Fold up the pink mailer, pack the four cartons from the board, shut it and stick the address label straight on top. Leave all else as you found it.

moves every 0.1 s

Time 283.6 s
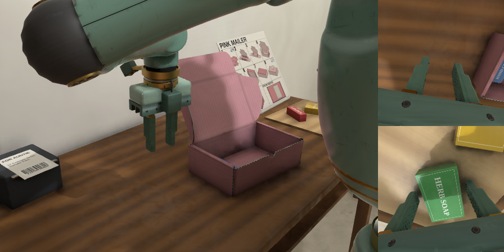C523 R622608535499600499507501600072e675537488 L490586425498600497577504564036e469519354

hold
hold
hold
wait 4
R499485499
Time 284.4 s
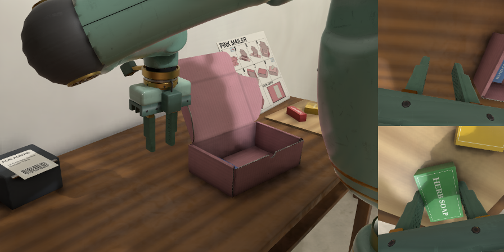C523 R622608535499600499507501600052e675537488 L490586425498600497577504564036e469519354

R497471497500501500500
R493466493500503500500
R489470488500504500500
R484475483500506500500
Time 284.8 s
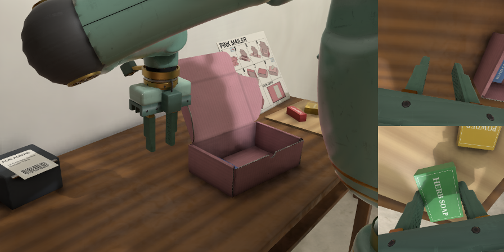C523 R620596532499600500510501599052e678533490 L490586425498600497577504564036e469519354

R480480479500507500500
R476486476499508500500
R474490475499508500500
R472493475500508500500
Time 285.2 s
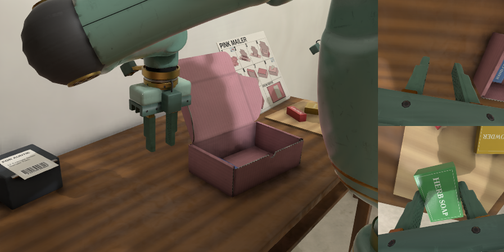C523 R610590523499600499521501598052e676532491 L490586425498600497577504564036e469519354

R471495475500508500500
R471497475500508500500
R471498475499508500500
R471498475499507500500e478510500
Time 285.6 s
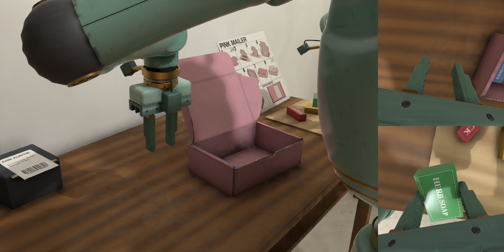C523 R600588514499600500531500595052e668535493 L490586425498600497577504564036e469519354

R471498475500507501500
R472499474500508500500
R472498474500508500500
R471498474500507500500
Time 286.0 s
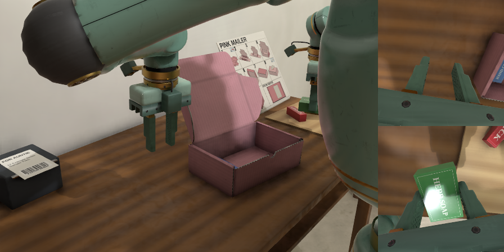C523 R586588502499600500543501590052e658538493 L490586425498600497577504564036e469519354

R470499474500507501500
R470499475500508501500
R470499475500508500500
R470499477500508500500
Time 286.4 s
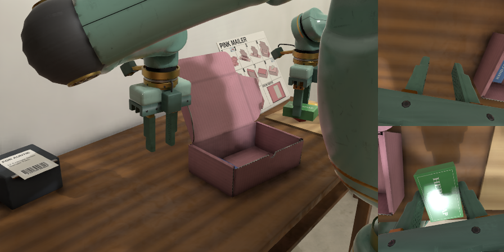C523 R574588491499600500553501585052e646540493 L490586425498600497577504564036e469519354

R469499478500509500500
R469500478499509501500e468505492
R469500479500509501500e468505490
R469500479500509500500e467504489
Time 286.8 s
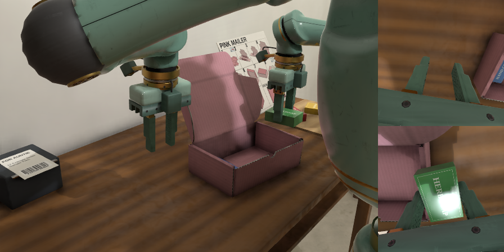C523 R561588482499600500564501577052e632541490 L490586425498600497577504564036e469519354

R468499479500509500500
R468500478500509501500
R468500478500508501500
R469502478500508501500
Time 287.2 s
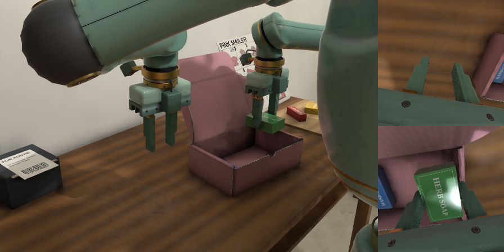C523 R547588474499600500573501568052e618541485 L490586425498600497577504564036e469519354

R470505480500507501500
R474511482500505501500
R477517483500503500500
R483524487
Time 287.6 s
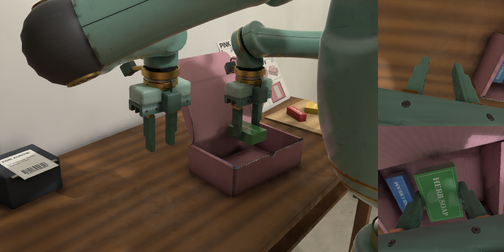C523 R536593466499600500578501562052e607542477 L490586425498600497577504564036e469519354

R488529490
R494533494
R497533497
R500522499
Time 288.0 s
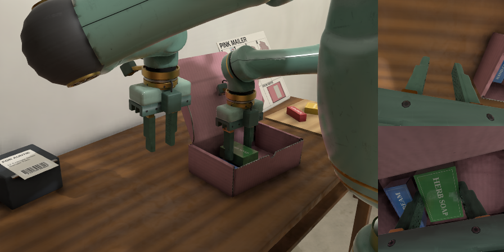C523 R532606463499600500579501562052e603544469 L490586425498600497577504564036e469519354

hold
hold
hold
R500500500
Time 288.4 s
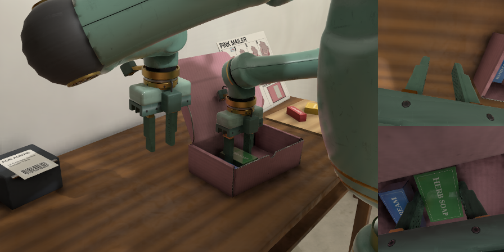C523 R532608463499600500578501562052e603545469 L490586425498600497577504564036e469519354

R500502500
R500503500
R500504500
R501499500
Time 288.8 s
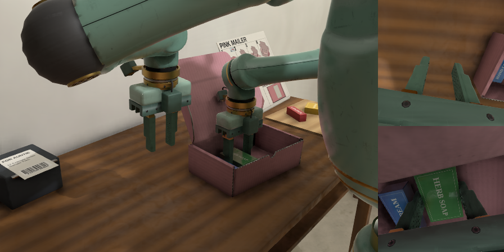C523 R532609463498600500578501562052e603545468 L490585425497600497577504564036e469519354

hold
hold
hold
hold
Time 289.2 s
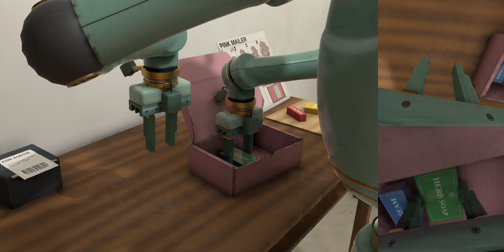C523 R532609463499600500578501562052e603545468 L490586425498600497577503564036e469519354

hold
R500500500500500500514
R500500500500500500507
hold
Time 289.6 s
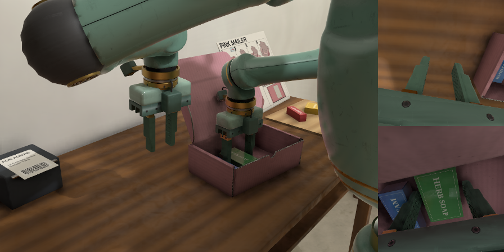C523 R532609463499600500578501562058e603545468 L490586425498600497577503564036e469519354

hold
R501493500
R502478500
R504467500
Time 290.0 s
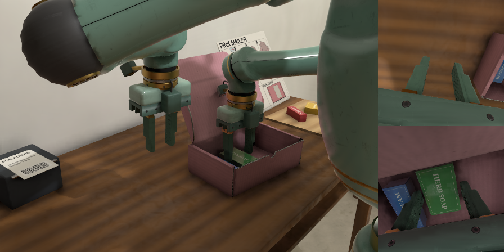C523 R532603463498600500578501562059e604545470 L490586425498600497577503564036e469519354

R508464500
R512467503500500500505
R517473507500499500500
R522481511500498499500
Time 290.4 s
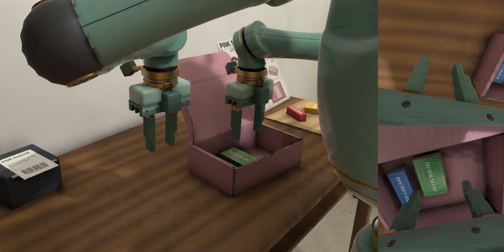C523 R537592464498600500578502563064e608543477 L490586425498600497577503564036e469519354

R526489516500498499500
R528494521500497499505
R531497523500497499500
R532499525500497500500
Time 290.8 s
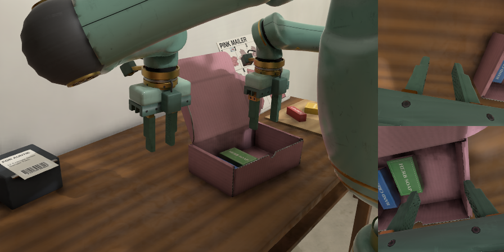C523 R550588473498600501575501566069e619542484 L490586425498600497577503564036e469519354

R532500525500497500500
R532500525500496499505
R532499525500496499500
R531499526500497499500
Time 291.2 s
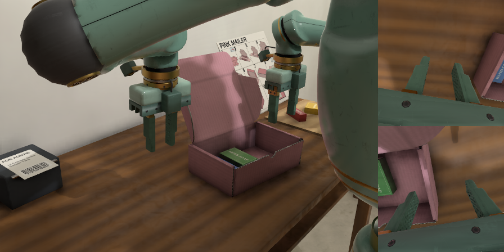C523 R563588484498600500572501570074e633542490 L490586425498600497577503564036e469519354

R530500527500497500500e531498506
R528500529500496500503e529498504
R526500530500495499500e525497504
R523500532500495499500
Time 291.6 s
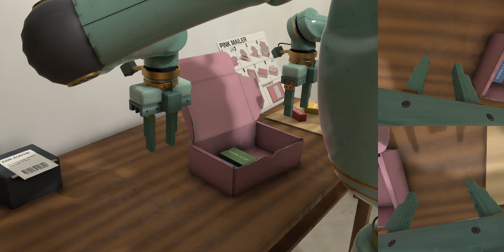C523 R574588496498600500567501574077e645540492 L490586425498600497577503564036e469519354

R521501534500495500500
R520501535500495500500
R519501535500495500500
R519500536500495500500
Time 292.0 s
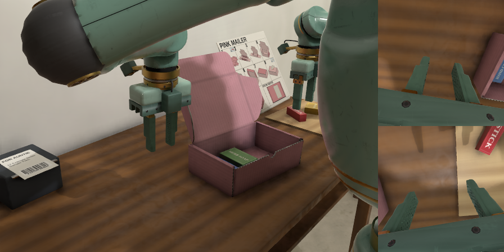C523 R583589511498600499561502579077e652538494 L490586425498600497577503564036e469519354

R519501535501495500500
R519501535501495500500
R519501535500495500500
R519501534500495500500
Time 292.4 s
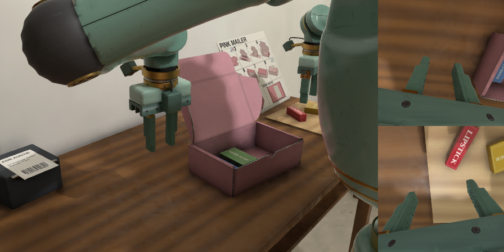C523 R590589526498600499555502583077e656536495 L490586425498600497577503564036e469519354

R519501534501495500500
R519502534501495500500
R518503535501495500500
R517506533501495500500
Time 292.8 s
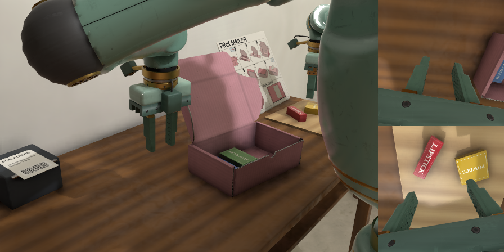C523 R598591540498600499549501587077e656534496 L490586425498600497577504564036e469519354

R515510531501495500500
R514516527500496500500
R510522521500497500500
R507522514501498500500
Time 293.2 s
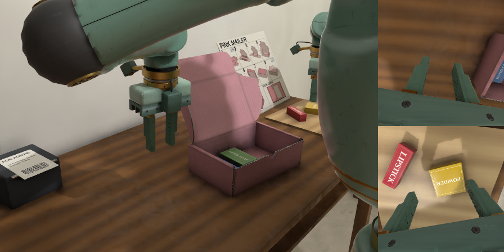C523 R603598551498600498544502590077e651533497 L490586425498600497577504564036e469519354

R502513506
hold
hold
hold
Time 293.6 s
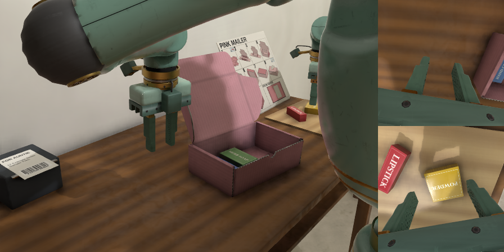C523 R604600552498600499543501590077e650534497 L490586425498600497577504564036e469519354

R501509501
R501518502
R501520501
R500515501
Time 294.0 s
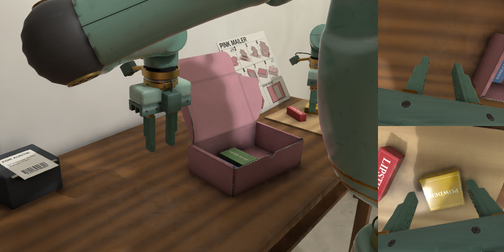C523 R604607552498600499543501590077e646535496 L490586425498600497577504564036e469519354

R500508500
hold
hold
R501500500500499500473
hold
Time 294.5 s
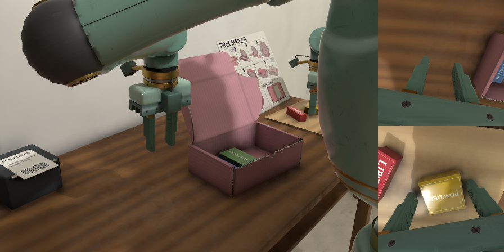C523 R604608552498600499543501590077e645536496 L490586425498600497577504564036e469519354

R500500499500500500500
hold
hold
R500499500
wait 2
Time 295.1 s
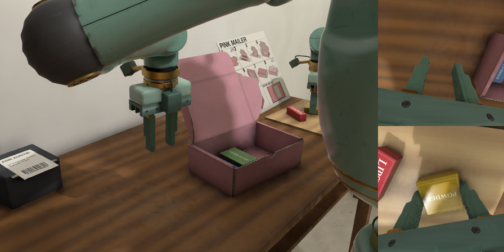C523 R604608552499600499543501590055e645536496 L490586425498600497577504564036e469519354

R499486498
R498473496500501500500
R498469491500502500500
R496472484500503500500
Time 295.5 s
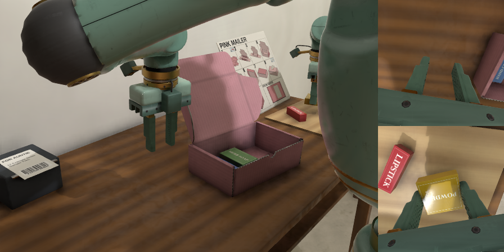C523 R603598550498600500545501590055e651534496 L490586425498600497577503564036e469519354

R493477478499503500500
R491480474499504500500
R489484470499505500500
R487488468499505500500
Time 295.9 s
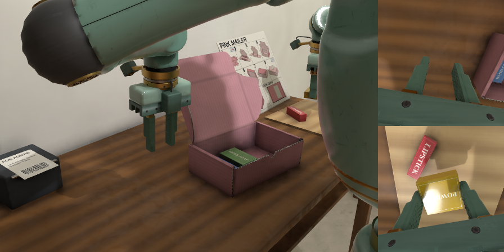C523 R599591539498600500550501587055e657534496 L490586425498600497577503564036e469519354

R485492467499505500500
R483494467499506499500
R482497466499506500500
R481498467500506500500
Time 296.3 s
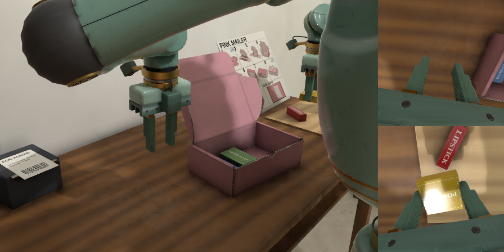C523 R592589525498600500557501582055e658535495 L490586425498600497577504564036e469519354

R481499467500505500500
R481498468500505500500
R481499468499506500500
R481499467499506500500
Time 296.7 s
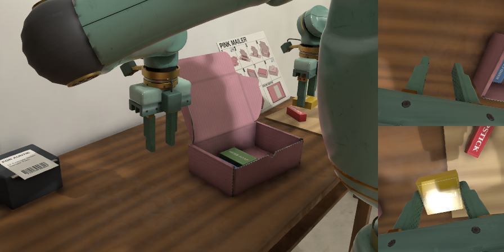C523 R583588512499600500564501577055e654537494 L490586425498600497577504564036e469519354

R481499467500505500500
R480498468500505500500
R479498470500505500500
R477498471499506500500e478507495
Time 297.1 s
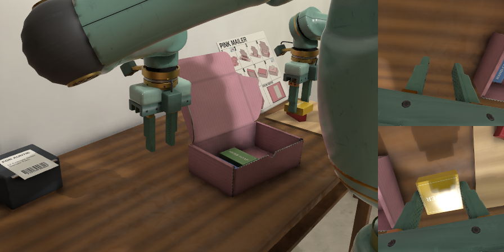C523 R575588499499600501569501572055e648539493 L490586425498600497577504564036e469519354

R475499472499506500500
R473500474500506500500
R472499476500505501500
R472500476500505501500
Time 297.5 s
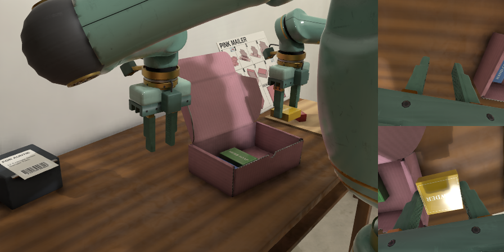C523 R564588488499600500575501566055e637541491 L490586425498600497577504564036e469519354

R472501476500505500500
R471501477500504500500
R472502479
R474506481500501501500
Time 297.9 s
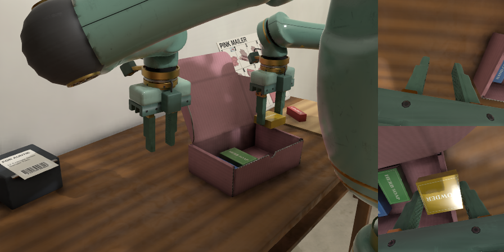C523 R552589479499600500578501562055e624542487 L490586425498600497577504564036e469519354

R478512484
R483517488
R489524493
R494529497
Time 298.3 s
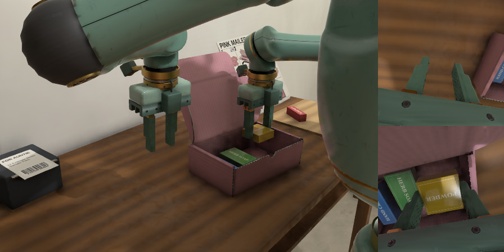C523 R545598475499600500579501562055e617544481 L490586425498600497577504564036e469519354

R498534499
R500534499
R501525500
R501512500
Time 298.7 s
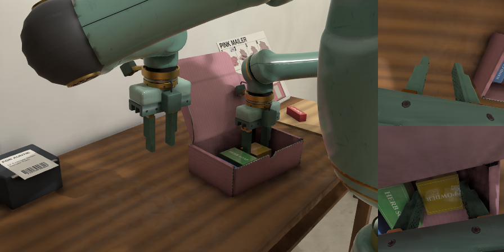C523 R545609474499600500579501562055e616548476 L490586425498600497577504564036e469519354

R501504501
R501502501
hold
hold
R500500500
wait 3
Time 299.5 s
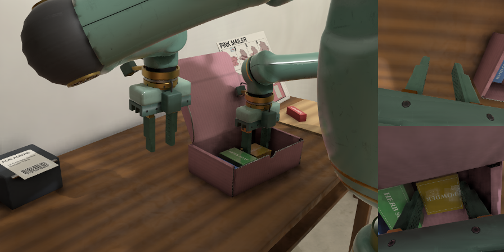C523 R544609474498600500578501562055e616548476 L490586425498600497577503564036e469519354

R501500500500500500515
R501500500500500500506
hold
hold
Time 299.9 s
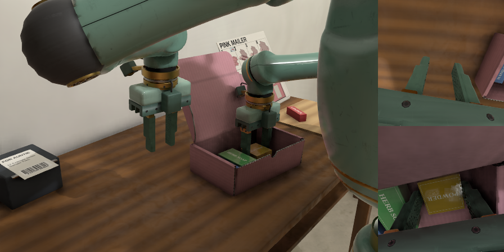C523 R545610474499600500578501562061e616548476 L490586425498600497577503564036e469519354

R500499500
R500490500
R500477500
R501467501
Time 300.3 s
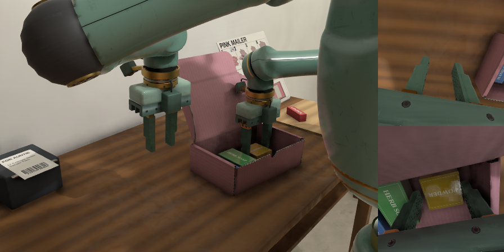C523 R545607474498600500578501562061e617547478 L490586425498600497577503564036e469519354

R503465500500500500503
R506468502500501499500
R510472504500501499496
R515479510500502499500
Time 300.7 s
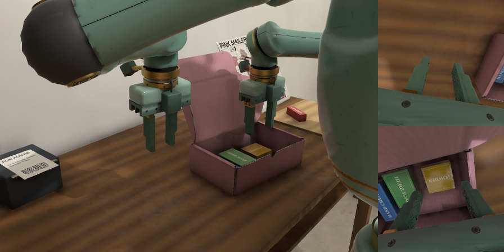C523 R547592475498600501579501561059e618543483 L490586425498600497577503564036e469519354

R520486515499503500500
R524493520499504500500
R527497522500504499496
R528499523500504499500
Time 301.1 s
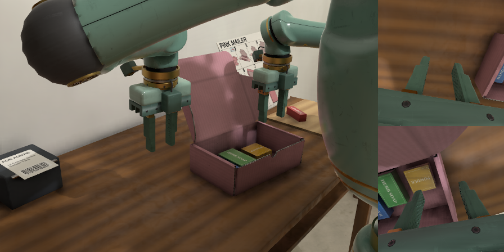C523 R556588483498600500582501557055e628541489 L490586425498600497577503564036e469519354

R528499523500505500500
R528500524500505500500
R526500525500504499496
R523501527500504499500
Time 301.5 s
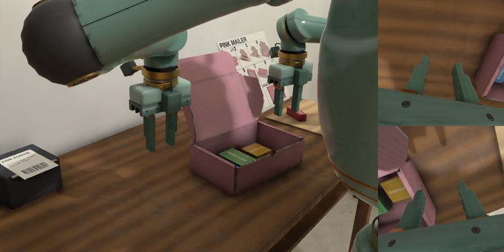C523 R568588493498600500585501552051e640540492 L490586425498600497577503564036e469519354

R519501529500505500500e518499502
R517502531500505500500
R515503532500505500500
R513504534500505500500
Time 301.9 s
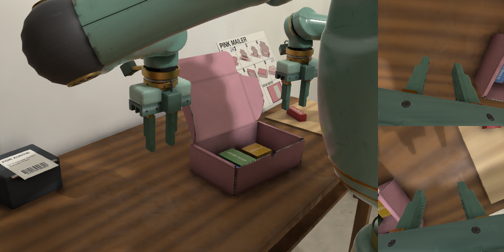C523 R575589506499600500589501546051e646539493 L490586425498600497577503564036e469519354

R512503534500505500496
R512503534501505500500
R512503534501505500500
R512504534501505500500
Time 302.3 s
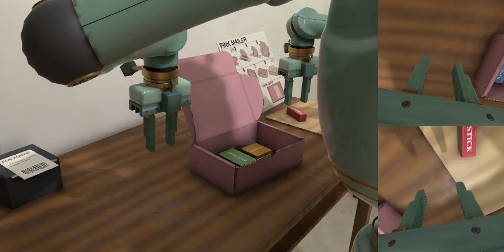C523 R579590518499600500592501540047e647537495 L490586425498600497577503564036e469519354

R511505534500505500500
R511508531500505500500
R510511528501504500500
R509517523501503500500
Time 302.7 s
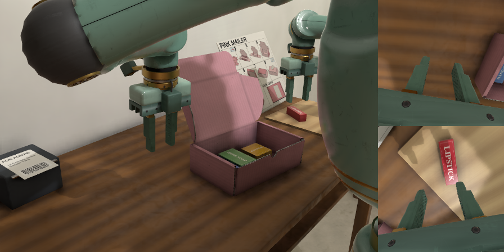C523 R585594533499600500594501533047e646536496 L490586425498600497577504564036e469519354

R506522518501502500500
R503518510
R501508504
hold
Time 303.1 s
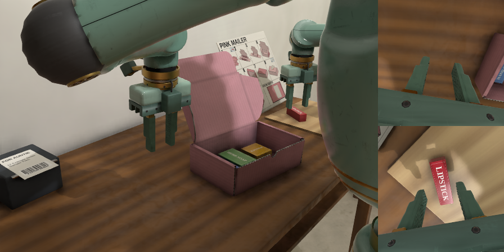C523 R586601538499600501595501531047e643537495 L490586425498600497577504564036e469519354

R500500499
hold
R500505500
R501512502500501500500
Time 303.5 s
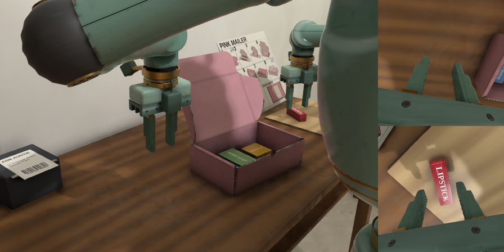C523 R586601538499600501595501531047e642537495 L490586425498600497577504564036e469519354

R501516501
R500516501
R500511500
hold
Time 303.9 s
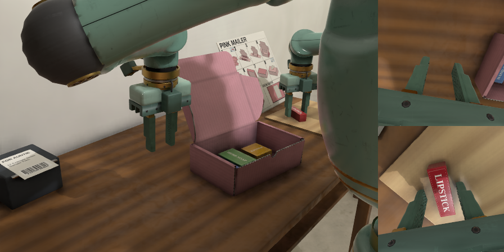C523 R586608539499600501595501530047e640539493 L490586425498600497577504564036e469519354

hold
R500499500500500500472
hold
hold
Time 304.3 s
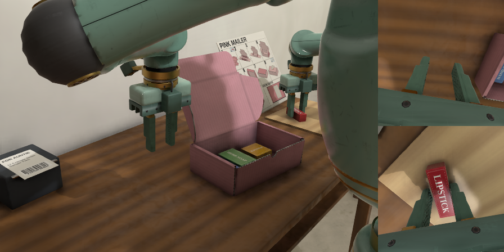C523 R586608539499600501595501530023e639539493 L490586425498600497577504564036e469519354

hold
hold
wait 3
R501486499500499500500
R501472497500497500500
